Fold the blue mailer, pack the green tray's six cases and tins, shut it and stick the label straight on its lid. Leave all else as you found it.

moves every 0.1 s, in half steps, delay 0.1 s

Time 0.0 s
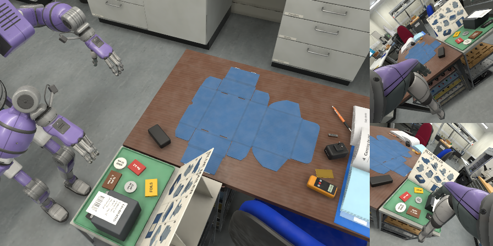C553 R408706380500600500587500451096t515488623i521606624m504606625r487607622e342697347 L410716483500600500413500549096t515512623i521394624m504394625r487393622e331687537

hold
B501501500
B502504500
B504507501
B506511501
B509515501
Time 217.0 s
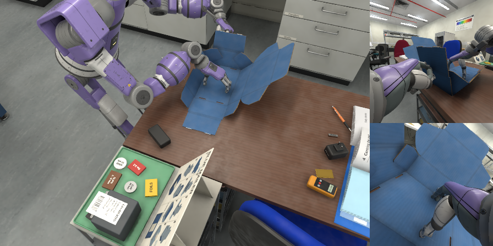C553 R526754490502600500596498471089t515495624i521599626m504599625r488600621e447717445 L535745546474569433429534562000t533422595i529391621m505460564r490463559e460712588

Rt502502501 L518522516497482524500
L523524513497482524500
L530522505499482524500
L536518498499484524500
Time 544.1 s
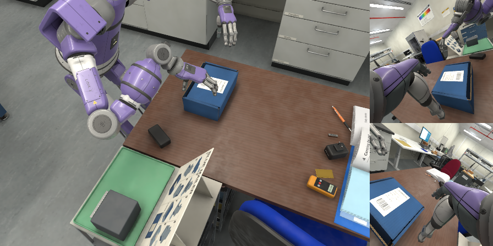C553 R506711444516599505598485485096t515488623i521606624m504606625r488607622e427692391 L533710516493593463475534591096t515512623i521394624m504394625r488393622e490642607

R512496431500506484500 L518482550499492510500
R508500451501504488500 L512488536499494506500
R503500478 L506494515
hold
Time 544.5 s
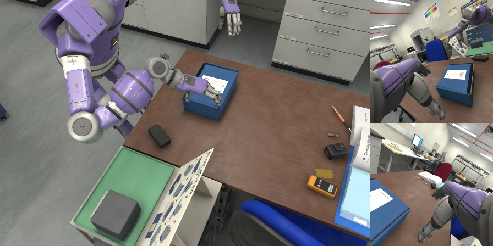C553 R509710430527596505595474481096t515488623i521606624m504606625r488607622e415689386 L537706526490592461468534588096t515512623i521394624m504394625r488393622e487636607

R500500500
hold
hold
hold
L498502500
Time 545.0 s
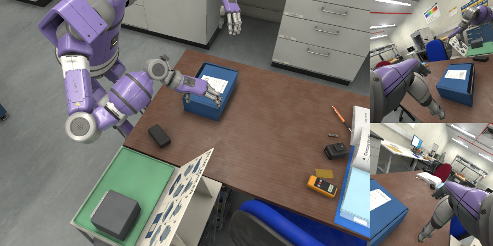C553 R509710430527596505595474481096t515488623i521606624m504606625r488607622e415689386 L537706526490592461468534589096t515512623i521394624m504394625r488393622e487636607

hold
L500502500
hold
hold
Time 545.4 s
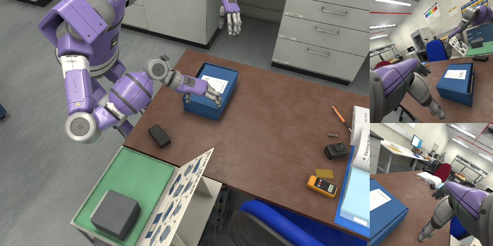C553 R509710430527596505595474481096t515488623i521606624m504606625r488607622e415689386 L537707526490592461468534589096t515512623i521394624m504394625r488393622e487636607

hold
hold
hold
hold
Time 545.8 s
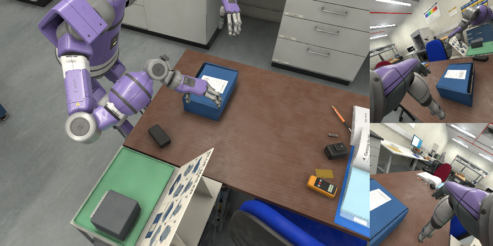C553 R509710430527596505595474481096t515488623i521606624m504606625r488607622e415689386 L537707526490592461468534589096t515512623i521394624m504394625r488393622e487636607

hold
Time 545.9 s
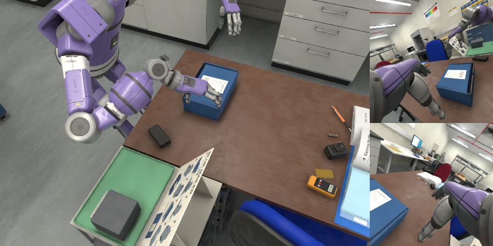C553 R509710430527596505595474481096t515488623i521606624m504606625r488607622e415689386 L537707526490592461468534589096t515512623i521394624m504394625r488393622e487636607

hold
hold
hold
hold
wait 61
done
